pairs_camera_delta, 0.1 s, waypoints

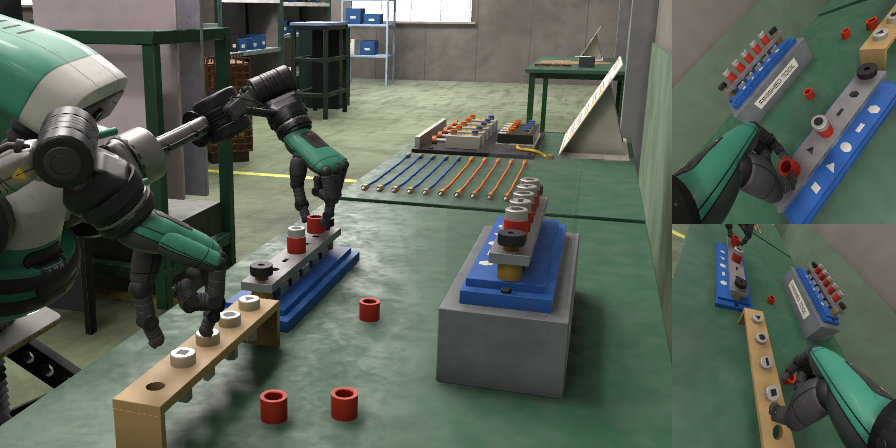R -155 105 810, -2 97 26, 84 -12 52, 23, tips 15 21 124, 15 73 126, 6 44 74, -10 40 66, -21 39 60. L -33 -12 1273, -2 97 26, -79 -17 59, 12, tips 15 -28 124, 15 -65 125, 7 -45 62, -10 -43 56, -22 -42 51. Base. Camera 410, 0 -97 -26

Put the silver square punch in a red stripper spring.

R: position x=+0 y=+5 z=+2 grip=-1 thumb thumb_x=+0 thumb_y=+1 thumb_z=+0 index index_x=+0 index_y=-1 index_z=+0 middle middle_x=+0 middle_y=+0 middle_z=+0 ring ring_x=+0 ring_y=+0 ring_z=+0 little little_x=+0 little_y=+0 little_z=+0 | L: position x=+1 y=+2 z=+1 grip=-12 thumb thumb_x=+1 thumb_y=-16 thumb_z=-4 index index_x=+2 index_y=+15 index_z=-5 middle middle_x=+0 middle_y=+1 middle_z=+1 ring ring_x=+0 ring_y=+0 ring_z=+0 little little_x=+0 little_y=+0 little_z=+0 | base forward=+0 left=+0 turn_left=+0.0
